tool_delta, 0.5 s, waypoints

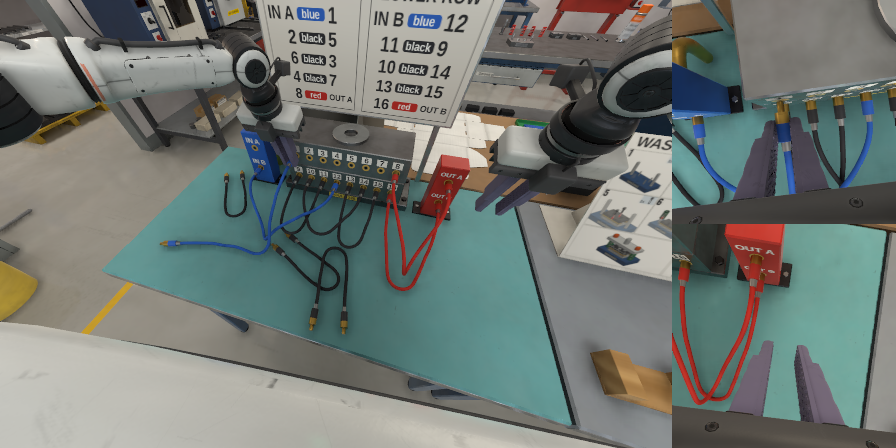R 297 315 292, 8 96 28, 96 0 -28, 25. L -123 370 508, 9 95 29, 96 -1 -28, 15. Base. Head 10 52. Camera 1363, 0 79 62, 100 0 0

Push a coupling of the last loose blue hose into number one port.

R500500500 L506500501501501500485 E500500
